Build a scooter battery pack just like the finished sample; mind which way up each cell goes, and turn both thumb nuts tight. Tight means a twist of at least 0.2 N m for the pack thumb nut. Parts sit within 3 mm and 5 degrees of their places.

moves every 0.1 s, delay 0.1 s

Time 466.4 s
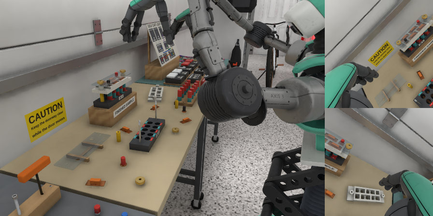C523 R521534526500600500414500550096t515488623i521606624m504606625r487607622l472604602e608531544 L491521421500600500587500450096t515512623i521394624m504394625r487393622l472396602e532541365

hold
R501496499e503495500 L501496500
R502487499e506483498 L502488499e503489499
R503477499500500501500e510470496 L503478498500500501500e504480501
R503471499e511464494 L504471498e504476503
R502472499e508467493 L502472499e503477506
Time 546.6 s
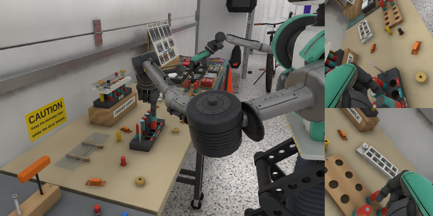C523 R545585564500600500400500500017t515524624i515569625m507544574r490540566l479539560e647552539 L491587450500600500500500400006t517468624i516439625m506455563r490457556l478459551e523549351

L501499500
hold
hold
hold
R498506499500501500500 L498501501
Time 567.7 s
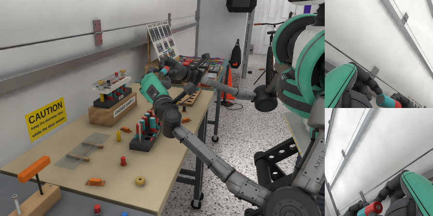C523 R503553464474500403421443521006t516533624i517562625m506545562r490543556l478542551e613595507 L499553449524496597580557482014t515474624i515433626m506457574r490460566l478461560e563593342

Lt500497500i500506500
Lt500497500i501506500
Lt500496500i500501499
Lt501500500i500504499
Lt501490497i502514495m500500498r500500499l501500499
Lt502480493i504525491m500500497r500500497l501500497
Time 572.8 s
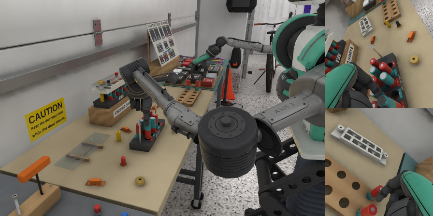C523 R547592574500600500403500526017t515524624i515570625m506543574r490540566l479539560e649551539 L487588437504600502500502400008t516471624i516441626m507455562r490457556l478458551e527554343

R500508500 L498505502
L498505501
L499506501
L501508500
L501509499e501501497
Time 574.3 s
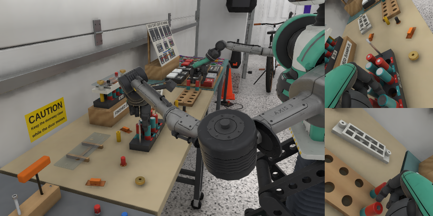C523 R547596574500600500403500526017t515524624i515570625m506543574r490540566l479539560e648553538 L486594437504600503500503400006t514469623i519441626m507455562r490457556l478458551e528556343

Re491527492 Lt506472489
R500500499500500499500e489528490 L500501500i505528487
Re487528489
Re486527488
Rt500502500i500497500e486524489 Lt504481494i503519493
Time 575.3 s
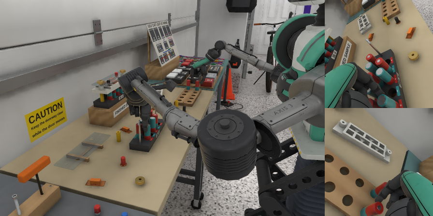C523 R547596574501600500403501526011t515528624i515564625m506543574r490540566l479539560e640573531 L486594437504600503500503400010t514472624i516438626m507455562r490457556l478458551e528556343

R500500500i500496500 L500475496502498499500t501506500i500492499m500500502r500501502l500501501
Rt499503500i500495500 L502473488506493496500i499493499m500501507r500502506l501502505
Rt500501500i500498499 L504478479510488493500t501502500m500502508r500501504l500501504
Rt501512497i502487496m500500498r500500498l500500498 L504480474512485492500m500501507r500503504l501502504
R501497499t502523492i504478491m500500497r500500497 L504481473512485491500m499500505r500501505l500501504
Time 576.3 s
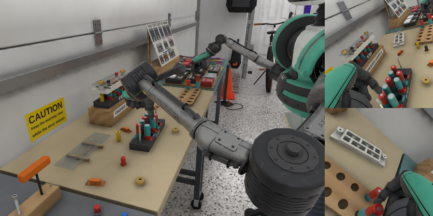C523 R547586574500600500403500526006t515531624i516560625m507543569r490540561l479539555e639570533 L489573420517591537539528412017t515476624i515430625m506457574r490460566l479461559e541553320

R482475457500493500500t504528489m500500497l500500498 L506482474512485491500
R477483448500491500500m500500497r500501497l500500498 L505482474512486491500
R476485446500491500500 L505483476511487492500
R476487446500491500500m500500497l500501498 L504486481509489493500
R477487446499491500500i505473487m500501498r499501498 L503490487507492495500
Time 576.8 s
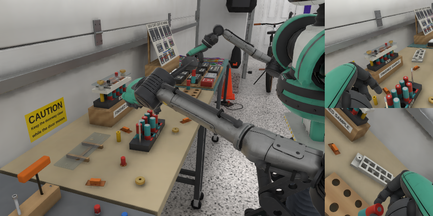C523 R537575552501600501401501513006t515531624i516560625m507543565r491541558l479540553e635565537 L492564408517579558563537431017t515476624i515430625m506457574r490460566l479461560e556545305

R476486446499490501500 L501495493
R475485446499490501500 L500498498501499499500
R474486446499490501500m500501499r500502499l500501499
R475487447499491500500
R476487446499491501500
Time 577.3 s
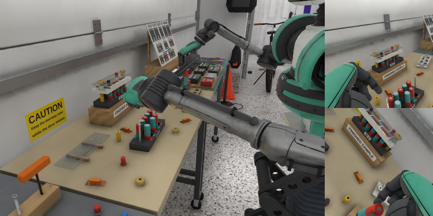C523 R525569525501600501400501497007t515531624i517560625m507545563r490542556l478541551e625557542 L492562406517576563568537437017t515476624i515430625m506457574r490460566l479461560e560540302

R476486445500490501500
R475486445500490501500
R474485445500491500500
R475486445499491500500
R476486445499490501500t505528489
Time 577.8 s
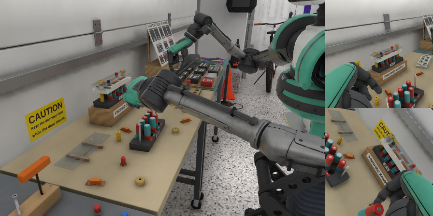C523 R513562498501600501402501481007t515531624i517560625m507545563r490543556l478542550e601560538 L492562406517576563568537436017t515476624i515430625m506457574r490460566l479461560e560540302

R477487446499490501500
R477487446500491501500
R477487446500491500500
R477487446500491500500
R477489446499491501500
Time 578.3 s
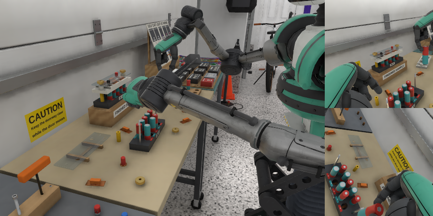C523 R501556471501600501406501465007t515531624i517560625m507545563r490543556l478542550e577559524 L492562406517576563568537436017t515476624i515430625m506457574r490460566l479461560e560540302

R477495446499491501500
R478509449499491501500
R481524455500492501500 L500500500
R487541469500495501500t506528489i504473488
R494551484499497501500
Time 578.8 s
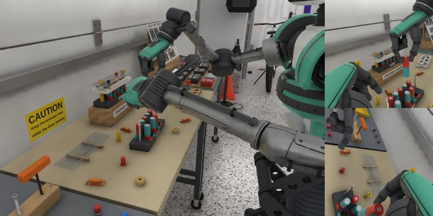C523 R491560446501600501413501451007t515531624i517560625m507545563r490543556l478542550e562556508 L492562406517576563568537437017t515476624i515430625m506457574r490460566l479461560e560540302

R499558496
R501556501e518524507
R501546501
R500533501
R500517500
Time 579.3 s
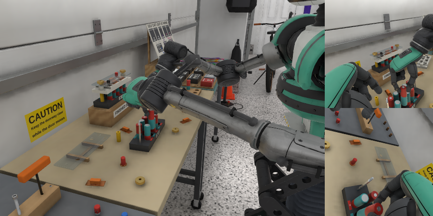C523 R490585444500600500413500450006t518532624i516561625m507545563r490543556l478542550e568567508 L492562406517576563568537436017t515476624i515430625m506457574r490460566l479461560e560540302

Rt502527489
hold
hold
R499501501502500500500
R498503501503500501500
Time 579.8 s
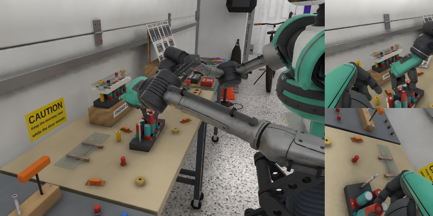C523 R490588444500600500413500450006t518532624i516561625m507545563r490543556l478542550e570569509 L492562406517576563568537437017t515476624i515430625m506457574r490460566l479461560e560540302

R498505500
R498506500
R497506501
R497505501
R499506500t501527489i505472487
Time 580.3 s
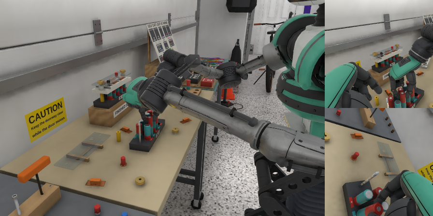C523 R488591444499600503413501450006t518532624i516561625m507545563r490543556l478542550e570569508 L492562406517576563568537437017t515476624i515430625m506457574r490460566l479461560e560540302

R501508500
R501509500
R501508500
R500505500
hold
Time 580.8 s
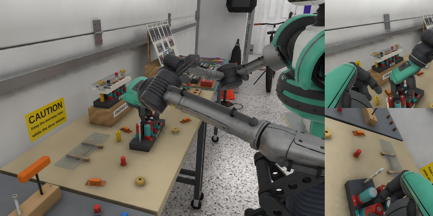C523 R488595444499600502413500450006t517532624i515560625m507545563r490543556l478542550e571571508 L492562406517576563568537437017t515476624i515430625m506457574r490460566l479461560e560540302

R500502501501500500500
hold
hold
Rt500514496i503485495
R500501500t500501500i500499500
R500500500t500499500i500501500
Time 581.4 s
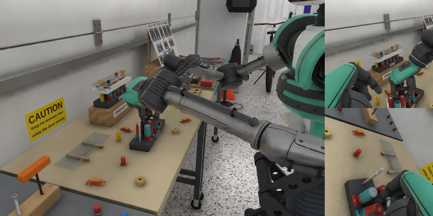C523 R488595444499600503413500450007t517531624i516561625m507545563r490543556l478542550e571571508 L492562406517576563568537437017t515476624i515430625m506457574r490460566l479461560e560540302

R500498500t500499500i499502500
R501488500t500498499
R501474501t500498500i500502500
R503459506t499494500i500506500m500498503r500498504l501498502
R505454515t499496501m500499504l500498505
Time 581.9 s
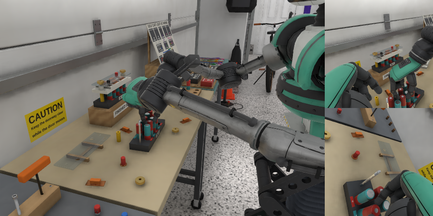C523 R488590444499600503413501450011t517528624i515563626m507545563r490543556l478542550e569569508 L492562406517576563568537437017t515476624i515430625m506457574r490460566l479461560e560540302

R511468532t498497500m500499508r500498507l500499504
R517487547m500499507l500499506
R520500557499500499500m499500506r500500503
R520502559m499500503r500500502l501499504
R520503559m500500502r500500502
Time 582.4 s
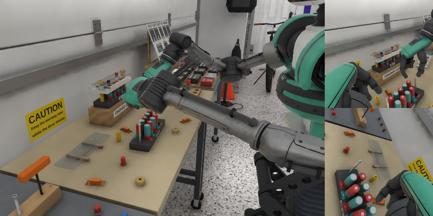C523 R494578461499600503413500450017t515524624i515569626m507543572r490541563l478539558e576566519 L492562406517576563568537437017t515476624i515430625m506457574r490460566l479461560e560540302

R520503558m500500502r500500502
R520503558r500500502
R520504558e540489526
R521504558500500499500
R521504557
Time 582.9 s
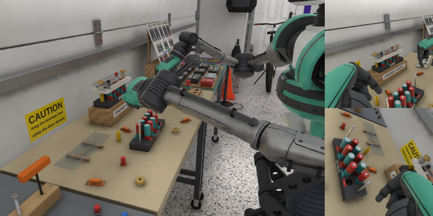C523 R504579490499600502413500450017t515524624i515570626m506543574r490541566l479539559e595564534 L492562406517576563568537437017t515476624i515430625m506457574r490460566l479461560e560540302

R521504557499500499500
R520504558
R520503559
R520504559
R520504559
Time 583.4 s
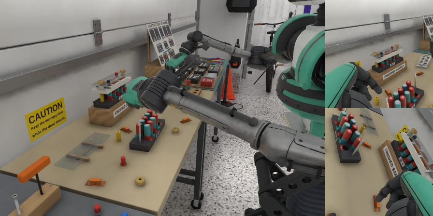C523 R515581519500600501413500450017t515524624i515570626m506543574r490541566l479539559e614556542 L492562406517576563568537437017t515476624i515430625m506457574r490460566l479461560e560540302

R520504558
R520504557
R520504557
R521504558499500499500
R521504558
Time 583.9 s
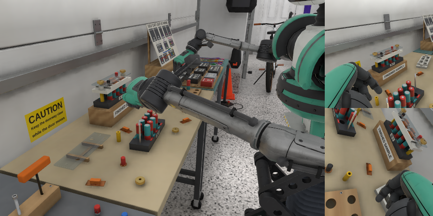C523 R525583548499600501413500450017t515524624i515570626m506543574r490541566l479539559e624550544 L492562406517576563568537437017t515476624i515430625m506457574r490460566l479461560e560540302

R521504558
R520504556
R516503546
R511502533
R506501518
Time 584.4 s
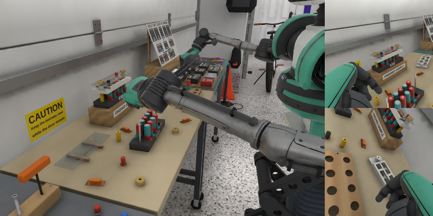C523 R534585576500600499413499450017t515524624i515570626m506543574r490541566l479539559e621549544 L492562406517576563568537437017t515476624i515430625m506457574r490460566l479461560e560540302

hold
hold
hold
R499506498
R499512497
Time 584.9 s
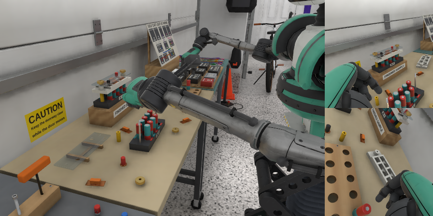C523 R536585580500600500414500450017t515524624i515570626m506543574r490541566l479539559e619550544 L492562406517576563568537437017t515476624i515430625m506457574r490460566l479461560e560540302

R498518496
R498520497
R499519498500501500500
R500515499e503501500
R500508500
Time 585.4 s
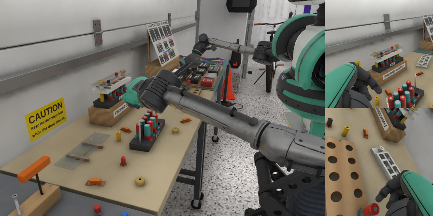C523 R535594579501600500413501450017t515524624i515570626m506543574r490541566l479539559e620552544 L492562406517576563568537437017t515476624i515430625m506457574r490460566l479461560e560540302

hold
hold
hold
R500500500t500504500i500493499 L501499505504500499500t500502500i500498500
L502497511509500498500
Ri500494500 L503496518514500496500e496511504
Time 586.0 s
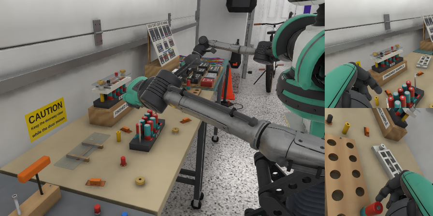C523 R535596579500600500413500451016t515525624i515569626m506543574r490541566l479539559e620552544 L492562407517575564568538437017t515476624i515430625m506457574r490460566l479461560e560541302

R499500500t499503500i500496500 L503495523518500495500e494516506
Rt499503500i500496500 L503495526520500495500
Rt500503500 L503495526520500494500
Rt501504499i501494498 L502494526520500494500e498546518
Rt502515495i503483494m500500497r500500498l500501498 L503494527520500495500e501556525
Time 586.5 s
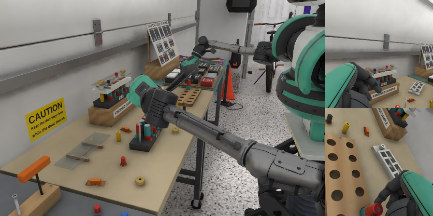C523 R535596579500600500413500451009t515529624i515562626m506543574r490541566l479539559e620552544 L494559418523552582571549450020t515477624i516428625m506457574r490460566l479461560e557550306

Rt503526490i505474488r500500497l501500497 L503495527521500495500e505561532
R501499500t503528489i505473488m500500497l501500497 L503495528521499495500e506557537
R501490499t503528489m500500497r500500497l501500497 L503495528520499494500e509555543
R500480499i505473488m500500497r500500497 L504495527519500494500e511550545
R500468500m500500497l500500498 L504495522516500495500e511538540
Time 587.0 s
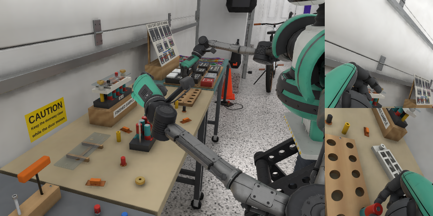C523 R535595579500600500413500451006t516531624i516560625m506543571r490541563l479539556e620552544 L495555433525518595576557469020t515477624i516428625m506457574r490460566l479461560e559578322

R499463497499500500500m500500497r500500497l500500498 L503497516512500497500e508525530
R494465483493500502500 L501498508507500499500e505512516
R490473466486501503500m500500497r500501497l500501498
R487480455482502503500
R487485452481502503500m500500497
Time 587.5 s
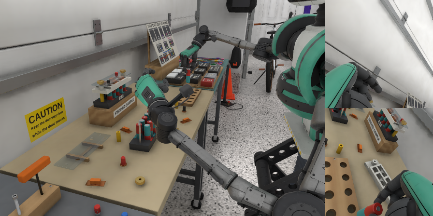C523 R533580572498600492413494451006t516531624i516560625m506544567r490541559l479539553e620549545 L496553440526500596579558479020t515477624i516428625m506457574r490460566l479461560e562589334

R487487452480501503500m500501498r499501498l500501499
R487488452479501504500
R486488452479502504500
R487490452480502504500m500501499r500501499l500501499e506514495 L500499500
R487489453480502503500e504514495
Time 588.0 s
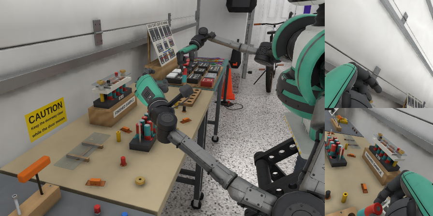C523 R526573547492591459412474459007t516531624i516560625m506545564r490542556l478541551e622554543 L496553440526500596579558478020t515477624i516428625m506457574r490460566l479461560e562589334

R487489453480502503500e502517493
R486488452480502504500e499520492
R486488451480502504500e500522490
R487489452480502504500e499523489
R487490452480501504500e498525487
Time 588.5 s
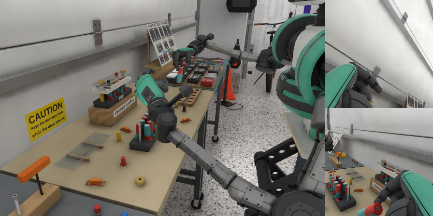C523 R519566522485572432413458474007t515531624i516560625m507545563r490543556l478542551e623562540 L496552440526500596579558478020t515477624i516428625m506457574r490460566l479461560e562589334

R487490451480501504500e497526485
R487490451480502504500e496527482
R487490451480502504500e495527480
R488490450480502504500
R488491450480502503500
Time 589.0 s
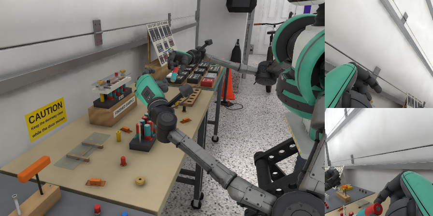C523 R512560497480544412416446492007t515531624i516560625m507545563r490543556l478542551e621575532 L496552440526500596579558478020t515477624i516428625m506457574r490460566l479461560e562589334

R488490450480502503500
R487491451480502504500
R486491452481502504500e487527466
R488492460484502503500
R492494471489502502500
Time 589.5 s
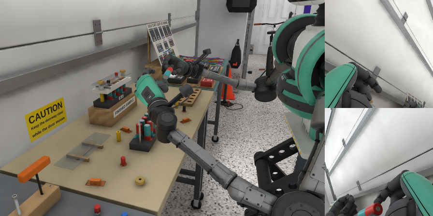C523 R505555472476511404420442514007t515531624i516560625m507545563r490543556l478542551e616589517 L496552440526500596579558478020t515477624i516428625m506457574r490460566l479461560e562589334

R496497485494501501500
hold
R500499500
hold
hold
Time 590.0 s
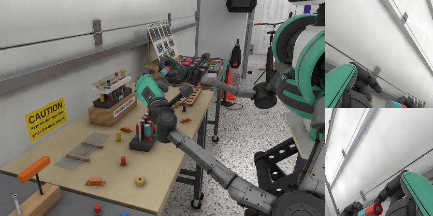C523 R503553464474500403421443521007t515531624i516560625m507545563r490543556l478542551e613593511 L496552440526500596579558478020t515477624i516428625m506457574r490460566l479461560e562589334

L502501505501500500500
L503502511502500499500
L504502517
L504502518501501500500
L504501516501501500500
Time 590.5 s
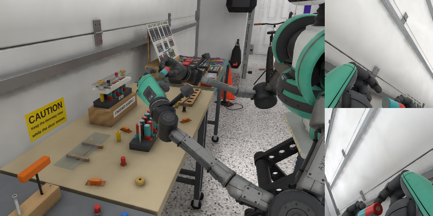C523 R503553464474500403421443521007t515531624i516560625m507545563r490543556l478542551e613593511 L498553444527498596579557479020t515477624i516428625m506457574r490460566l479461560e562591337

L504500512
L503499507
hold
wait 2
L500500501t500496500i499504500
hold
